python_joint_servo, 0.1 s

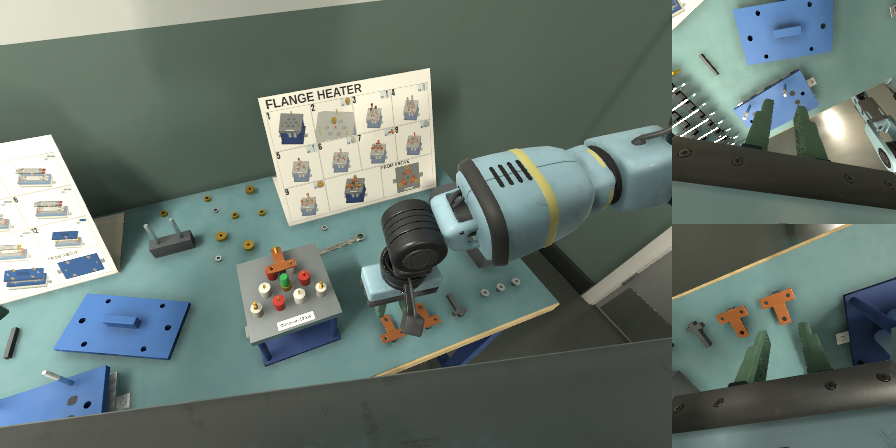R joints 104 34 -117 120 76 -68 -97, 350 -137 91, 1 -1 -100, -11 99 -1, 34. L joints 128 83 -112 125 94 -91 10, 339 398 252, 0 0 -100, -53 -85 0, 25. Torso joints 494. Base. Head -7 50. Camera 121 -9 613, 63 -8 -77, -12 -99 0
right.servo_j([1.810, 0.587, -2.037, 2.099, 1.325, -1.185, -1.688])
right.gripper.move(0.034)
left.servo_j([2.232, 1.456, -1.947, 2.188, 1.640, -1.581, 0.167])
left.gripper.move(0.025)
torso.move(0.494)
base.move(0.000, 0.000, 0.000)
head.move(-0.121, 0.878)

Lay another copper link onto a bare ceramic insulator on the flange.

right.servo_j([1.779, 0.574, -2.068, 2.075, 1.283, -1.152, -1.801])
left.servo_j([2.229, 1.456, -1.950, 2.188, 1.638, -1.579, 0.167])
